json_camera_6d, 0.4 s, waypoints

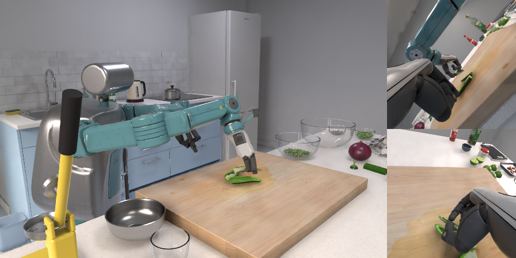R 193 135 985, 35 85 38, 1 41 -91, 0, tips 18 35 106, 19 54 109, 7 44 63. L 5 73 1128, 51 85 -8, -53 39 76, 0, tips 21 -44 80, 18 -48 125, 6 -44 74. Camera 431, -1 -97 -22
{"right": {"position": [0.193, 0.135, 0.985], "rotation": [0.935, -0.326, -0.140, 0.006, 0.409, -0.912], "gripper": 0.000, "thumb": [0.018, 0.035, 0.106], "index": [0.019, 0.054, 0.109], "middle": [0.007, 0.044, 0.063]}, "left": {"position": [0.005, 0.073, 1.128], "rotation": [-0.677, 0.349, -0.647, -0.525, 0.386, 0.758], "gripper": 0.000, "thumb": [0.021, -0.044, 0.080], "index": [0.018, -0.048, 0.125], "middle": [0.006, -0.044, 0.074]}}

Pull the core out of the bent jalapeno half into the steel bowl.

{"right": {"position": [0.051, 0.140, 0.902], "rotation": [0.869, -0.454, 0.196, 0.399, 0.411, -0.820], "gripper": 0.000, "thumb": [0.018, 0.040, 0.104], "index": [0.020, 0.047, 0.104], "middle": [0.007, 0.044, 0.063]}, "left": {"position": [0.005, 0.073, 1.128], "rotation": [-0.677, 0.350, -0.647, -0.525, 0.386, 0.758], "gripper": 0.000, "thumb": [0.021, -0.045, 0.080], "index": [0.017, -0.047, 0.124], "middle": [0.006, -0.044, 0.074]}}
